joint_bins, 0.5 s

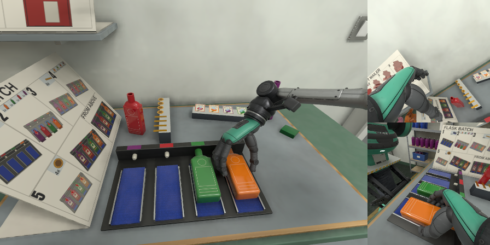R joints -67 134 55 80 153 -82 -68, 435 -191 48, -51 -1 -86, -6 100 2, 67, tips 15 6 124, 21 88 125, 4 88 125, -12 88 121, -27 88 110. L joints 140 25 -84 72 83 -90 47, 560 80 482, 22 0 -98, -98 0 -22, 96, tips 15 12 123, 21 -106 124, 4 -106 125, -13 -107 122, -28 -104 102. Torso joints 230. Base. Head -6 29. Camera 153 -9 425, 80 -9 -60, -10 -99 1

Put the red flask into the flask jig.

155 115 131 147 123 126 144 177 128 128 128 128 128 128 128 128 128 128 128 128 128 128 128 128 128 128 128 128 128 128 255 128 128 128 128 128 128 128 128 128 128 128 128 128 128 128 128 128 128 128 128 128
